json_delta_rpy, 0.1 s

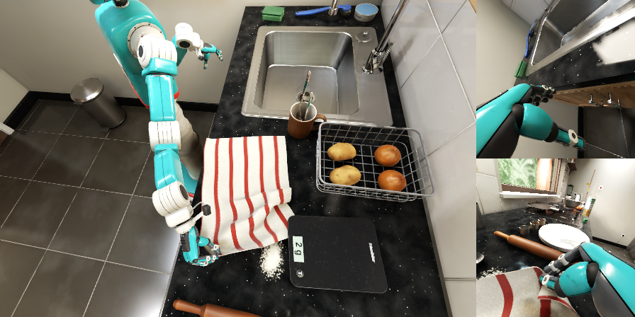R -119 -645 101, 40 -57 -72, -74 -66 11, 1, tips 10 18 82, 12 29 81, 4 28 83, -9 28 81, -18 30 72. L 253 -25 41, 0 0 -100, -100 0 0, 63, tips 10 8 81, 14 -69 82, 3 -70 83, -8 -70 80, -19 -69 68. Camera -58 -731 625, 21 43 -88, 81 -58 -9

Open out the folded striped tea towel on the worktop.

{"right": {"position": {"x": -8.9, "y": 3.8, "z": -7.2}, "rotation": {"roll": -0.4, "pitch": 1.0, "yaw": -0.5}, "grip": 0.00}}
